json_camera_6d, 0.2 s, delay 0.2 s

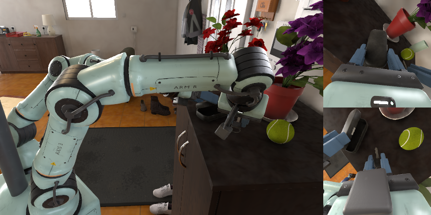R 206 32 525, 26 41 87, 88 26 -39, 23. L 150 -28 651, 87 25 43, 44 3 -90, 62. Camera 347, 1 -88 -48
{"right": {"position": [0.206, 0.032, 0.525], "rotation": [0.390, -0.872, 0.295, 0.883, 0.263, -0.390], "gripper": 0.023}, "left": {"position": [0.150, -0.028, 0.651], "rotation": [0.241, -0.967, 0.087, 0.438, 0.029, -0.898], "gripper": 0.062}}

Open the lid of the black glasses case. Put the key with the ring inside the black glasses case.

{"right": {"position": [0.201, 0.014, 0.552], "rotation": [0.525, -0.825, 0.210, 0.783, 0.371, -0.499], "gripper": 0.000}, "left": {"position": [0.146, -0.032, 0.659], "rotation": [0.126, -0.920, 0.370, 0.350, -0.308, -0.885], "gripper": 0.052}}
